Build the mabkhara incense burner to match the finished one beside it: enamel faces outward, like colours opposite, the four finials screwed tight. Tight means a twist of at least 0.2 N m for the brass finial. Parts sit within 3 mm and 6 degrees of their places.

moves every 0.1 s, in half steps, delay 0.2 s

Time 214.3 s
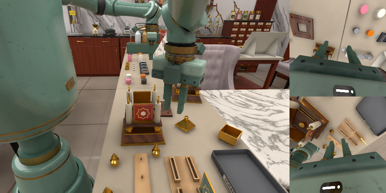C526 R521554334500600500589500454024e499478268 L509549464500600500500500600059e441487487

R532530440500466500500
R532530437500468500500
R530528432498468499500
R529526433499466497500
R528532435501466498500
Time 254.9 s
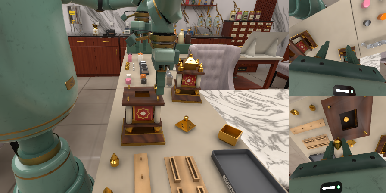C526 R512550359499600500495500600025e503467293 L497536442500600499552501585054e441483488

hold
R498500499
R498502499
R497504498
R498506499
R498506499
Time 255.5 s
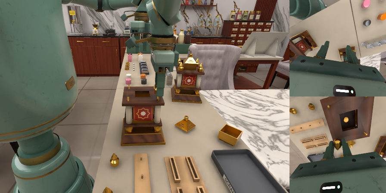C526 R512551359500600500494500600025e503467293 L497536442500600499552501585054e441483488

R500504500
R500502500
R498502499
R498502499
hold
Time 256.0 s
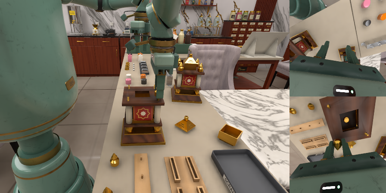C526 R512553359500600500494500600025e503468294 L497536442500600499552501585054e441483488

R500500500
hold
R498502499
R497502501
R497502501
R500502500
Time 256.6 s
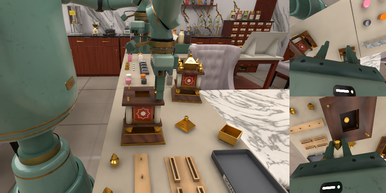C526 R511554359500600500494500600025e503468294 L497536442500600499552501585054e441483488

R500502500499498502500
R498502499
R498502499500500500500
R500500500
R500500500
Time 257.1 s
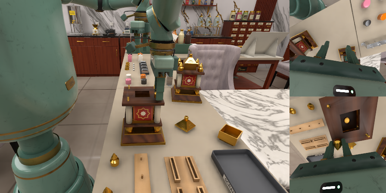C526 R511555359499600500493500600025e503469294 L497536442500600499552501585054e441483488

hold
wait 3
R500500500
R500502500
R497502501
R500498500
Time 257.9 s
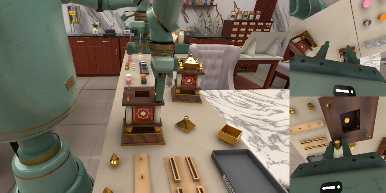C526 R512555359499600500494500600025e503470294 L497536442500600499552501585054e441483488

R497498501
hold
hold
hold
hold
R497498501500500500506
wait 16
R497498501500502500500
R497498501500514500500
R497498501500526500500
R497498501500530500500
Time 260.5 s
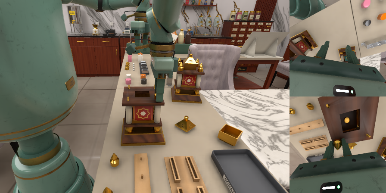C526 R512555359499600500498500600025e503470294 L497536442500600499552501585054e441483488

R497498501500530500500
R497498501500532500500
R497498501500532500500
R497498501500530500500
R497498501500530500500
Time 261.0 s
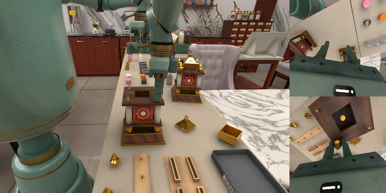C526 R512555359500600500527500596025e503471294 L497536442500600499552501585054e441483488

R497498501500532500500
R496498502500532500500
R496498502500530500500
R496498502500530500500
R497498501500530500500
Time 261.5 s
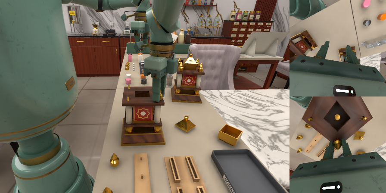C526 R512555359500600500554500584025e503472293 L497536442500600499552501585054e441483488

R497498501500530500500
R497498501500530500500
R497498501500530500500
R497498501500530500500
R497498501500526500500
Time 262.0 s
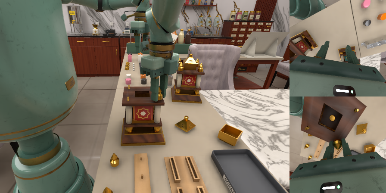C526 R512555359500600500576500566025e503473293 L497536442500600499552501585054e441483488

R497498501500516500500
hold
hold
R497498501500506500500
R497498501500534500500
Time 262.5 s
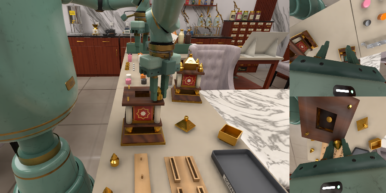C526 R512555359500600500583500555025e503474292 L497536442500600499552501585054e441483488

R497498501500560500500
R497498501500570500500
R497498501500574500500
R496498502500572500500
R496498502500572500500
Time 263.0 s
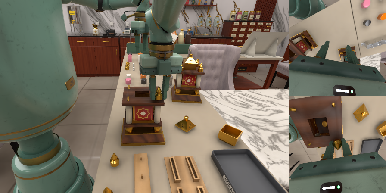C526 R512555359500600500600500506025e503476291 L497536442500600499552501585054e441483488

R496498502502572501500
R496498502502572501500
R496498502500572500500
R497498501500572500500
R497498501500572500500
